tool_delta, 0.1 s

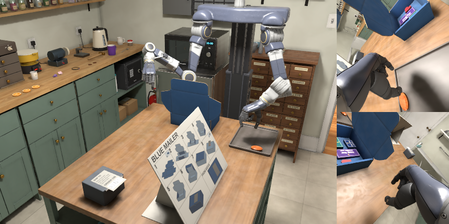R -105 636 1615, 1 99 -17, 6 -17 -98, 22, tips 15 21 125, 15 73 125, 6 43 74, -10 40 66, -21 39 60. L 381 702 1244, -7 98 -20, 97 2 -24, 33, tips 15 -14 124, 15 -80 126, 7 -44 74, -10 -40 66, -21 -39 60. Base. Camera 1685, -1 45 89, 100 2 0

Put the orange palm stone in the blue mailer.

R500500500500500500500t500500500i500500500m500500500r500500500l499500500 L460530508502497515499t500500500i500501500m500500499r500500500l500499499 B500500500
